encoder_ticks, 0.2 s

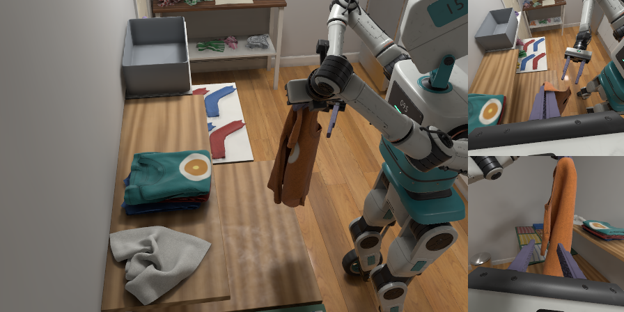R joints 138 45 -139 136 -44 -18 -25, 426 20 1187, 44 87 -22, 89 -45 -1, 57. L joints 121 25 -78 39 -50 106 129, 535 131 1369, 3 -67 -74, -100 -4 0, 3. Torso joints 399. Base. Camera 837 1024 2006, -11 -74 -66, -99 15 0
3623,2563,469,3596,1542,1841,1766,57,3427,2329,1164,2487,1483,3259,3510,3,399,0,0,2048

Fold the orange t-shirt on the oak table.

3630,2438,483,3608,1735,1709,1665,61,3428,2327,1164,2482,1483,3262,3509,0,398,0,0,2048
